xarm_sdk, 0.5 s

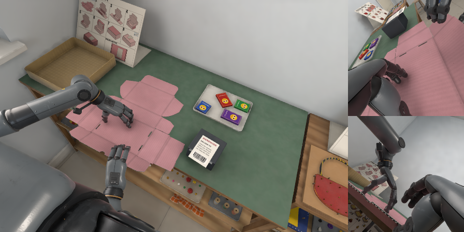R 329 3 52, 78 27 -57, 53 19 82, 46, tips 17 12 124, 26 75 125, 6 75 124, -15 75 121. L 473 110 17, 1 -2 -100, -28 96 -2, 92, tips 17 8 123, 29 -102 124, 6 -99 124, -17 -100 121. Base. Camera 90 -268 773, 56 18 -81, 39 -92 7
right.set_servo_cartesian([328.6, 2.8, 52.0, 124.5, 0.2, 108.9])
right.set_gripper_position(411)
right.move_thumb(16.5, 12.3, 124.0)
right.move_index(26.1, 75.1, 124.6)
right.move_middle(5.6, 75.3, 124.4)
right.move_ring(-15.1, 75.5, 121.2)
left.set_servo_cartesian([473.2, 109.9, 17.3, -178.8, 0.4, -163.9])
left.set_gripper_position(815)
left.move_thumb(16.9, 7.9, 123.0)
left.move_index(28.7, -102.3, 124.3)
left.move_middle(5.6, -99.0, 124.0)
left.move_ring(-17.4, -100.3, 121.0)
base.move(0.0, 0.0, 0.0)

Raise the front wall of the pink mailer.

right.set_servo_cartesian([382.7, 0.2, 82.8, 135.8, -0.2, 108.5])
right.set_gripper_position(259)
right.move_thumb(17.3, 24.1, 122.5)
right.move_index(26.0, 74.7, 124.7)
right.move_middle(5.6, 75.1, 124.5)
right.move_ring(-15.6, 75.8, 121.1)
left.set_servo_cartesian([472.0, 111.1, 7.9, -179.4, -0.3, -164.0])
left.set_gripper_position(791)
left.move_thumb(17.1, 4.8, 124.0)
left.move_index(28.7, -100.0, 124.5)
left.move_middle(5.6, -101.2, 124.8)
left.move_ring(-17.5, -100.3, 121.0)
